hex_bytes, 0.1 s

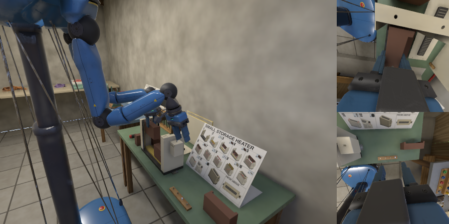R 67 372 728, 29 96 -2, 61 -21 -77, 47. L -115 473 1120, 0 100 0, 86 0 51, 40. Base. Camera 708, 0 32 95, 100 0 0

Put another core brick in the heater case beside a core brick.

8008008008008008008088068018CC800800800AED800800800
